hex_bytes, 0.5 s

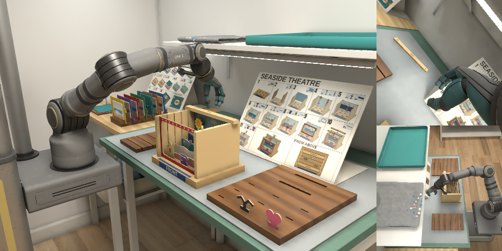R 84 275 1162, 0 100 0, 72 0 69, 33, tips 12 17 105, 18 62 105, 3 62 105. Base. Camera 445, -1 29 96, 100 2 0

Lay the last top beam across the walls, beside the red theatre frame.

B59BC4B2D7F08057F798B800800800800800800800800800800800800
